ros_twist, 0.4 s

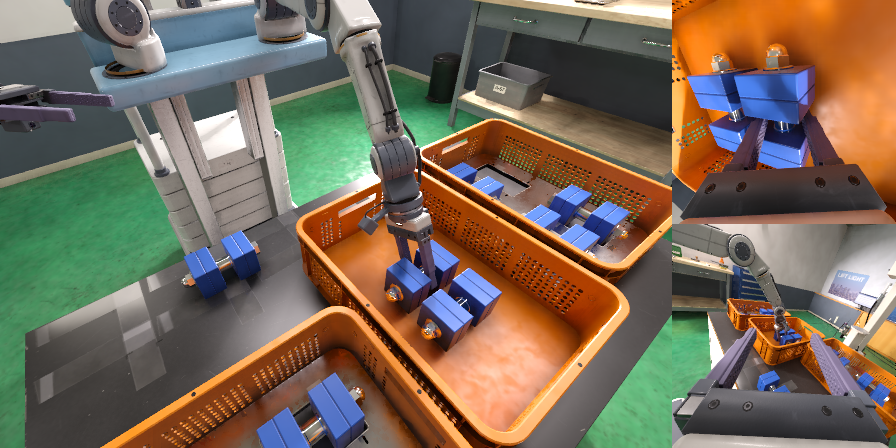R 529 -294 356, 62 78 -7, 78 -60 18, 80. L 922 89 37, 43 0 -90, -90 0 -43, 46. Camera 1148 -256 551, -60 41 -69, 58 81 -3

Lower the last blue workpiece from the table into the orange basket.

right_twist: {linear: {x: 0.014, y: 0.022, z: -0.045}, angular: {x: -0.12, y: 0.49, z: 0.33}}
right_gripper: {position: 0.046}
left_twist: {linear: {x: -0.035, y: 0.021, z: 0.160}, angular: {x: 0.00, y: 0.00, z: 0.00}}
left_gripper: {position: 0.046}
